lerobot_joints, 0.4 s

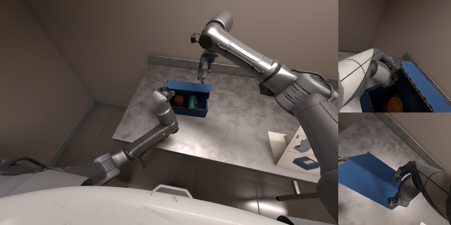R joints 68 30 -52 90 66 -102 65, 662 -60 240, -50 1 -87, 87 0 -50, 59, tips 12 13 134, 26 88 135, 7 88 135, -11 43 71. L joints 15 12 -41 98 -46 -72 148, 663 115 137, 86 -33 -40, -34 -94 4, 0, tips 18 -45 132, 25 -60 133, 5 -60 134, -11 -46 60. Torso joints 788. Base. Camera 127 13 677, 57 10 -81, 17 -99 0
{"right_j1.pos": 68.1, "right_j2.pos": 30.2, "right_j3.pos": -52.0, "right_j4.pos": 90.0, "right_j5.pos": 66.3, "right_j6.pos": -101.5, "right_j7.pos": 64.8, "right_grip.pos": 57, "right_thumb_x.pos": 12.5, "right_thumb_y.pos": 13.4, "right_thumb_z.pos": 134.0, "right_index_x.pos": 25.8, "right_index_y.pos": 88.2, "right_index_z.pos": 134.9, "right_middle_x.pos": 7.3, "right_middle_y.pos": 88.4, "right_middle_z.pos": 135.1, "right_ring_x.pos": -10.7, "right_ring_y.pos": 43.4, "right_ring_z.pos": 71.4, "left_j1.pos": 15.1, "left_j2.pos": 11.6, "left_j3.pos": -40.9, "left_j4.pos": 98.5, "left_j5.pos": -45.8, "left_j6.pos": -71.7, "left_j7.pos": 147.9, "left_grip.pos": 0, "left_thumb_x.pos": 17.9, "left_thumb_y.pos": -45.4, "left_thumb_z.pos": 132.0, "left_index_x.pos": 25.2, "left_index_y.pos": -59.5, "left_index_z.pos": 133.2, "left_middle_x.pos": 5.1, "left_middle_y.pos": -59.8, "left_middle_z.pos": 134.2, "left_ring_x.pos": -10.8, "left_ring_y.pos": -46.4, "left_ring_z.pos": 60.2, "t1.pos": 788.3, "forward.pos": 0.0, "left.pos": 0.0, "turn_left.pos": 0.0}

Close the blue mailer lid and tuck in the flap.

{"right_j1.pos": 65.6, "right_j2.pos": 29.7, "right_j3.pos": -53.5, "right_j4.pos": 91.3, "right_j5.pos": 62.1, "right_j6.pos": -99.0, "right_j7.pos": 65.1, "right_grip.pos": 57, "right_thumb_x.pos": 12.5, "right_thumb_y.pos": 13.6, "right_thumb_z.pos": 133.7, "right_index_x.pos": 25.8, "right_index_y.pos": 88.3, "right_index_z.pos": 134.9, "right_middle_x.pos": 7.3, "right_middle_y.pos": 88.7, "right_middle_z.pos": 135.1, "right_ring_x.pos": -10.7, "right_ring_y.pos": 43.4, "right_ring_z.pos": 71.5, "left_j1.pos": 15.1, "left_j2.pos": 11.7, "left_j3.pos": -40.9, "left_j4.pos": 98.4, "left_j5.pos": -44.8, "left_j6.pos": -71.5, "left_j7.pos": 147.4, "left_grip.pos": 0, "left_thumb_x.pos": 21.8, "left_thumb_y.pos": -79.2, "left_thumb_z.pos": 112.0, "left_index_x.pos": 22.1, "left_index_y.pos": -44.4, "left_index_z.pos": 127.0, "left_middle_x.pos": 5.3, "left_middle_y.pos": -41.7, "left_middle_z.pos": 124.2, "left_ring_x.pos": -10.8, "left_ring_y.pos": -46.2, "left_ring_z.pos": 60.5, "t1.pos": 788.7, "forward.pos": 0.0, "left.pos": 0.0, "turn_left.pos": 0.0}
